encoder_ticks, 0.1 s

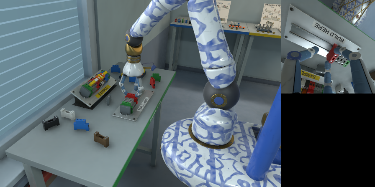R joints 11 18 -19 118 8 45 -118, 402 -179 73, 0 0 -100, 11 99 0, 46, tips 0 -37 147, 24 13 148, -26 13 148. Torso joints 509. Base. Camera 185 648 551, 19 -85 -49, -97 -23 4
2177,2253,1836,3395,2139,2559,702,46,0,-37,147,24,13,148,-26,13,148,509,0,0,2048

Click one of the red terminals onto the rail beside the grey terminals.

2176,2252,1835,3395,2138,2560,703,32,0,-38,147,18,12,147,-20,12,147,509,0,0,2048
